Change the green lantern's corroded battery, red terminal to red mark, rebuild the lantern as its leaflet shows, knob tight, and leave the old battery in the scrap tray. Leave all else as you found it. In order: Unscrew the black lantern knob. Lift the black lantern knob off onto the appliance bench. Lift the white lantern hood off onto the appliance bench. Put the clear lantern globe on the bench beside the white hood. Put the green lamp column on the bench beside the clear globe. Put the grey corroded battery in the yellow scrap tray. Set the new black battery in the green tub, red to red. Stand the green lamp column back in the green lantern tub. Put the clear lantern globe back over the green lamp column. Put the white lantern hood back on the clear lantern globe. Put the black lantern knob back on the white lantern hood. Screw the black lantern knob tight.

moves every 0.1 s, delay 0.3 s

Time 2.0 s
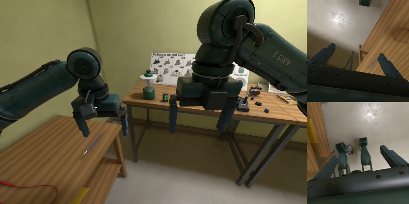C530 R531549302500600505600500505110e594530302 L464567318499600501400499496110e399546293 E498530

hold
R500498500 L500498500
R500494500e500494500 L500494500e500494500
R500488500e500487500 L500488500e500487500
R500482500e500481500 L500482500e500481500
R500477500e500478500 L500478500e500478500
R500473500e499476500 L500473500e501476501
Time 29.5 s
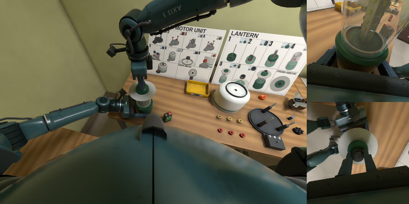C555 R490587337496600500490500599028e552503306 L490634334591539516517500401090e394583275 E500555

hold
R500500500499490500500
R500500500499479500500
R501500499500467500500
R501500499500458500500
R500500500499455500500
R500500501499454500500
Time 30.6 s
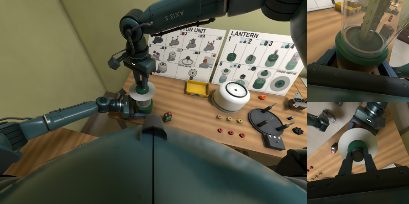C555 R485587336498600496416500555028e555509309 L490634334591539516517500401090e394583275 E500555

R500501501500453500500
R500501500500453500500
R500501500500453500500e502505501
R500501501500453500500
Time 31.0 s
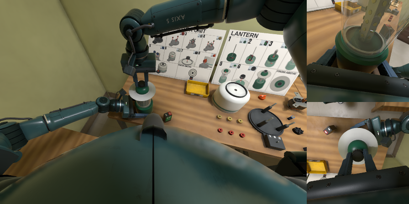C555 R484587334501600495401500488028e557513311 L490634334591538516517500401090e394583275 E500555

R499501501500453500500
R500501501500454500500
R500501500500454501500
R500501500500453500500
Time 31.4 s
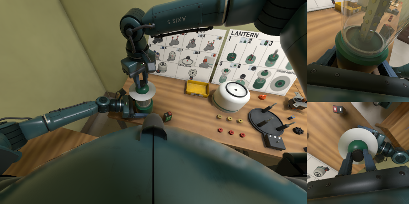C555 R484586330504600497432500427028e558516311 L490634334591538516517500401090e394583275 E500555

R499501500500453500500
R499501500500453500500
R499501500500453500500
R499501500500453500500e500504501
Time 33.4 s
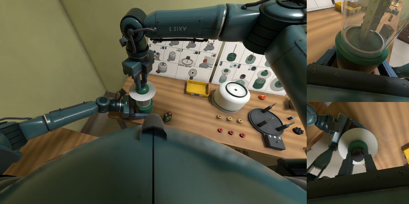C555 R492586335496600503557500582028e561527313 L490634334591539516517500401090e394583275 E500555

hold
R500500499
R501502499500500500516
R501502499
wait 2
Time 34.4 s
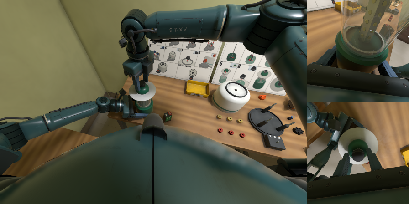C555 R493587335496600503556500583044e561527313 L490634334591539516517500401090e394583275 E500555

R501500500500548499500
R500499501500552500500e499493499
R499499501500553500500
R500499500500553500500
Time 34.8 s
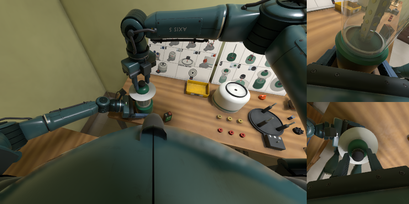C555 R494587334497600503582500557044e561527313 L490634334591539516517500401090e394583275 E500555

R500500500500553500500
R500500500500553500500
R500500500500553500500
R500500500501553500500e498492499
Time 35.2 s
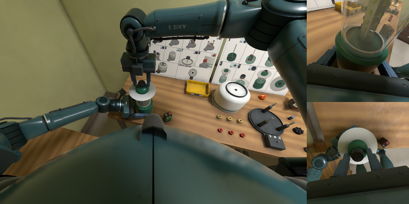C555 R493586330501600504599500483044e560524313 L490634334591539516517500401090e394583275 E500555

R500500500501553500500
R500500500500553500500
R500500500500553500500
R500500500500553500500e498491498
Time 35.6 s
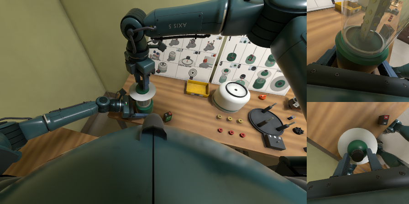C555 R490587328504600503557500418044e560522313 L490634334591539516517500401090e394583275 E500555

R500500499500553500500
R500500500500553500500
R500500500500553500500
R500500500500553500500
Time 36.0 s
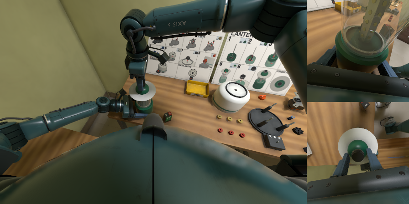C555 R486587328505600499481500402044e559519312 L490634334591539516517500401090e394583275 E500555

R500499500500553500500
R500500500500553500500e497488496
R500501500500553500500
R500501500500553500500
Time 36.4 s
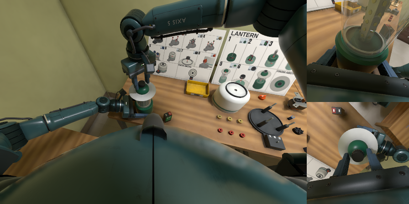C555 R484587331503600496423500436044e558516311 L490634334591539516517500401090e394583275 E500555

R500500500500553500500
R500500500500553500500
R500500500500553500500
R500500500500553500500
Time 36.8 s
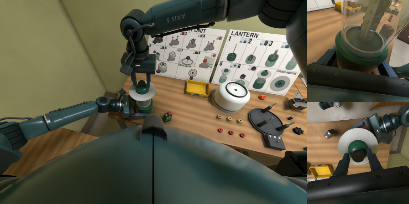C555 R485587335499600495402500520044e557511310 L490634334591539516517500401090e394583275 E500555

R500500500500551500500
R500500500500542500500
R500499500500530500500
R500500500500516500500
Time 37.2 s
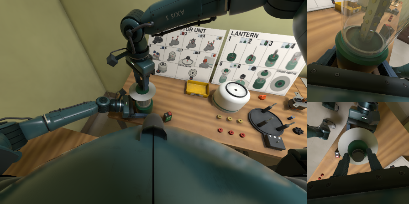C555 R487587337496600497438500578044e555507308 L490634334591539516517500401090e394583275 E500555

hold
hold
R500500500500500500460
R500500500500500500460
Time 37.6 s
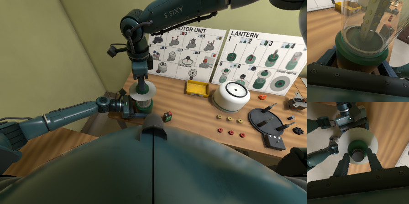C555 R490587337495600500490500599044e553504307 L490634334591539516517500401090e394583275 E500555

R500500500500500500460
R500500500500499500467
hold
hold
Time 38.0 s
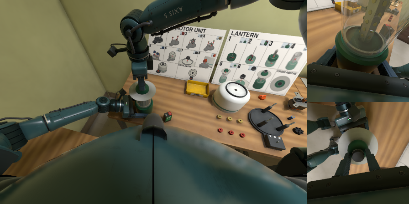C555 R490587337495600500490500600033e553504307 L490634334591539516517500401090e394583275 E500555

hold
hold
R500500500500491500500
R500499500500479500500
R500499500500467500500
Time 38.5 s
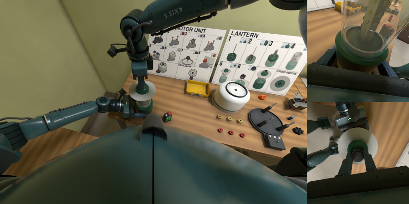C555 R490587337495600500490500599028e553504307 L490634334591539516517500401090e394583275 E500555

R500499500500459500500
R500499500500455500500
R500499500500453500500
R500499500500453500500
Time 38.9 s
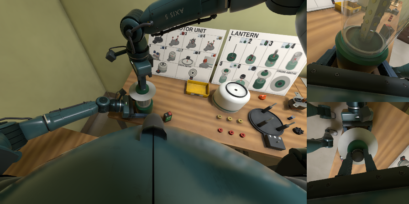C555 R488587337496600498454500589028e554506308 L490634334591538516517500401090e394583275 E500555

R500499501500454500500e502506502
R500499501500454500500
R500499500500453500500
R500499500500453500500
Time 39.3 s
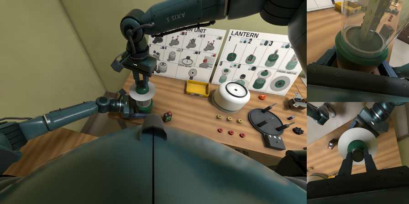C555 R485587336498600495408500539028e556511310 L490634334591539516517500401090e394583275 E500555

R500500500500453500500
R500500499500453500500
R500500499500454500500
R500500500500454500500
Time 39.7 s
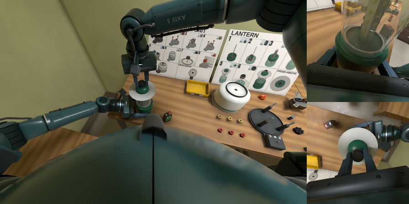C555 R484587333501600495402500479028e558514311 L490634334591539516517500402090e394583275 E500555

R500500500500453500500
R500500500500453500500
R500500500500453500500e501503501
R500499500500453500500
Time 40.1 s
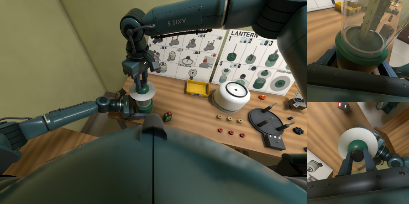C555 R485587330504600497445500416028e559517312 L490634334591539516517500401090e394583275 E500555

R500499500500454500500
R500499500500454500500
R500500500500453500500
R500500500500453500500
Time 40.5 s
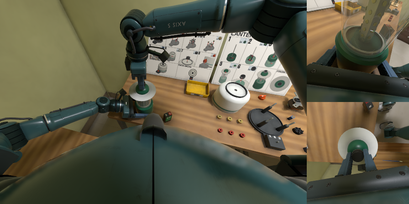C555 R487587328505600500504500400028e559520312 L490634334591539516517500401090e394583275 E500555

R500500500500453500500
R500500500500453500500
R501499500500454500500
R501499500500454500500
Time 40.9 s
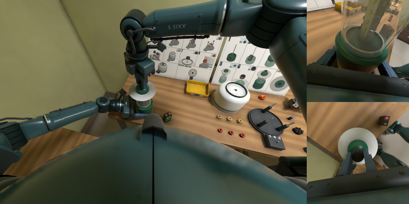C555 R491587328503600504573500432028e560523313 L490634334591539516517500401090e394583275 E500555

R500499499500453500500e501501500
R500500499500453500500
R500500499500453500500
R500500499499453500500
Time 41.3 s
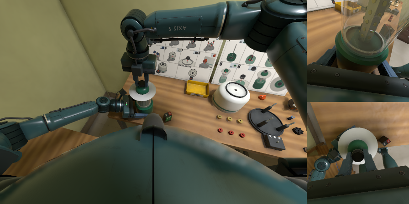C555 R493587330501600505599500485028e561525313 L490634334591539516517500401090e394583275 E500555

R500500499499455500500
R500500500500463500500
R500499500500473500500
R500497499499486500500
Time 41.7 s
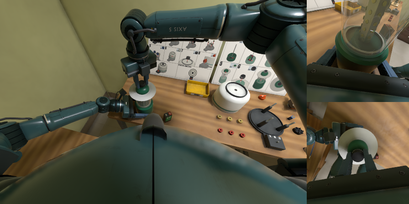C555 R493587334497600504585500553028e561526313 L490634334591539516517500401090e394583275 E500555

R500495499
R500495499500499500500
R500495499
hold
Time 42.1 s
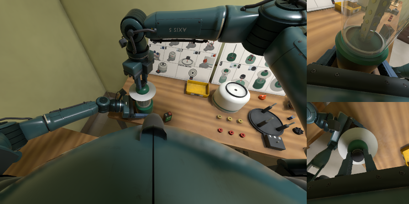C555 R493587335496600503557500582028e561528313 L490634334591539516517500401090e394583275 E500555

hold
R500498500
R500500500499500500516
hold
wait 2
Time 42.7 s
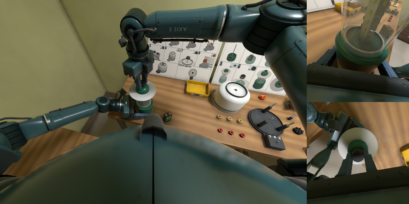C555 R493586335496600503556500583028e561527313 L490634334591538516517500401090e394583275 E500555

R500501500500502500500
R500501500500513500500
R500500500500527500500
R500499500500540500500e500494499
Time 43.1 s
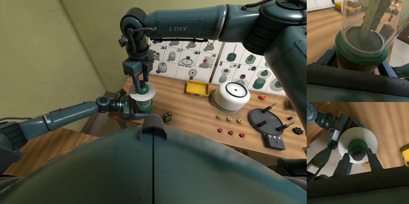C555 R493586335496600502556500583044e561527314 L490634334591539516517500401090e394583275 E500555

R500500500500548500500
R500500500500552500500
R500500500500553500500
R500500500500553500500
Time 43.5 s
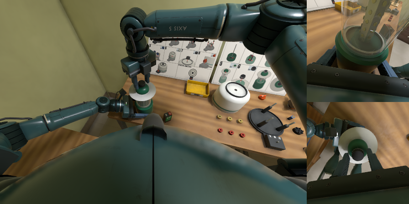C555 R493586334497600504582500557044e561526313 L490634334591539516517500401090e394583275 E500555

R500500500500553500500
R500500500500553500500e499493499
R500500500500553500500
R500500501500553500500
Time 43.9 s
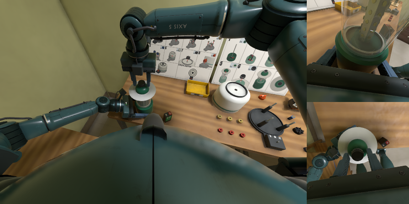C555 R493586330501600505598500483044e561524313 L490634334591539516517500401090e394583275 E500555

R500500501500553500500
R499500500500553500500e498491498
R499500500500553500500
R500500501500553500500
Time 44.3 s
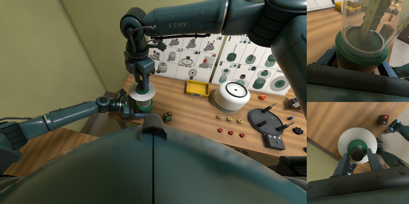C555 R490586328504600503557500418044e560522313 L490634334591539516517500401090e394583275 E500555

R501500501500553500500
R501500500500553500500
R500500499500553500500
R500500499500553500500
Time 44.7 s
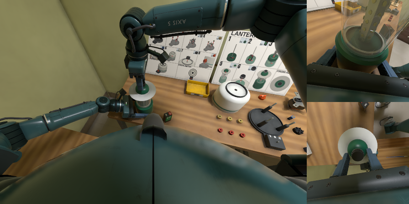C555 R486586328505600499481500402044e559519312 L490634334591539516517500401090e394583275 E500555

R500500499500553500500e496488497
R500500499500553500500
R500500500500553500500
R500500500500552500500
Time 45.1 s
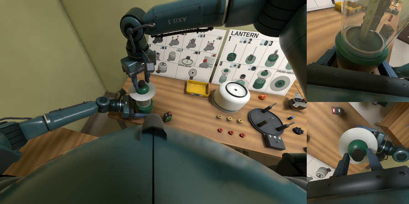C555 R484586331503600496417500445044e559516311 L490634334591539516517500401090e394583275 E500555

R500500500500553500500
R500501500500553500500
R500500501500553500500
R499500501500553500500
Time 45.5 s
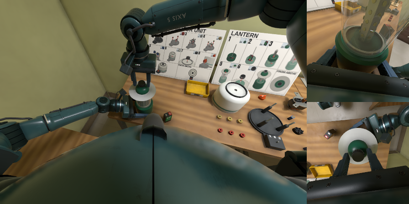C555 R484586335499600495402500520044e557511310 L490634334591539516517500401090e394583275 E500555

R500500500500551500500
R500500500499542500500e493489495
R500499501499530500500
R500500501500516500500
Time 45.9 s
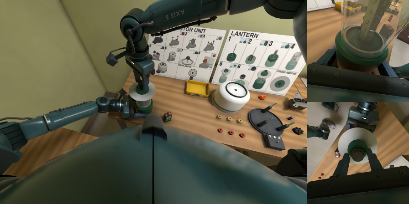C555 R487586337496600498446500584044e555507308 L490634334591539516517500401090e394583275 E500555

hold
hold
hold
R500500500500500500460
